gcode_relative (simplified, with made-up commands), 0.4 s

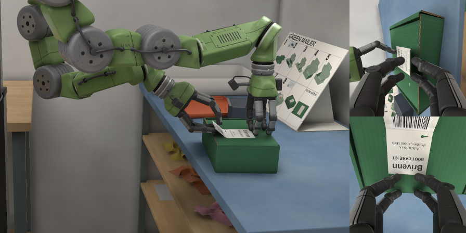R 617 -17 90, 5 1 -100, -2 100 1, 25, tips 18 -20 146, 18 21 146, -18 20 146, -18 -21 146. L 490 -14 101, 82 -12 -56, -55 8 -83, 12, tips 19 14 147, 18 -14 147, -18 -14 147, -18 14 146. Base. Camera 162 -1470 531, 15 95 -27, 99 -14 5

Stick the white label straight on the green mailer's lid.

T1 G91 G1 X0.2 Y-0.4 Z-0.1 A0.0 B0.0 C0.0 S53.2
T2 G91 G1 X10.0 Y-0.3 Z0.6 A0.4 B1.5 C4.5 S12.2
